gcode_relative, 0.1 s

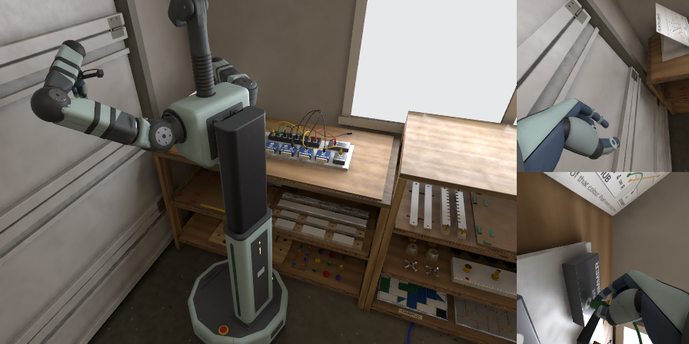R 327 -555 78, -54 -25 -80, 43 -90 -1, 0, tips 4 34 103, 14 49 106, 6 38 53, -8 36 47. L 436 245 501, 0 0 -100, -93 36 0, 11, tips 13 -23 105, 13 -56 105, 5 -36 62, -8 -34 55. Base. Camera -792 719 996, 53 -61 -58, -77 -64 -3

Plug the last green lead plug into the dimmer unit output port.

T1 G91 G1 X-0.4 Y0.5 Z-0.5
T2 G91 G1 X0.0 Y-0.3 Z0.1 A0.0 B0.0 C0.0 S10.7
